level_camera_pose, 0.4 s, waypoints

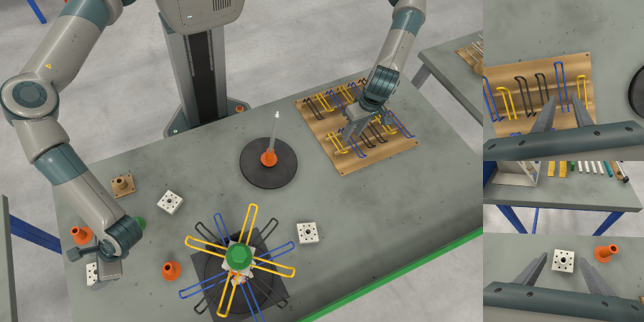R -393 897 141, -53 84 -15, -27 0 96, 82. L 388 892 587, 0 100 0, -92 0 -40, 38. Base. Camera 944, 1 88 47, 100 -1 0
R402724285447584485473500596082 L597723397500600500408500460038 B500500500

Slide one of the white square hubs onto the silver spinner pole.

R400733285447584485473500596082
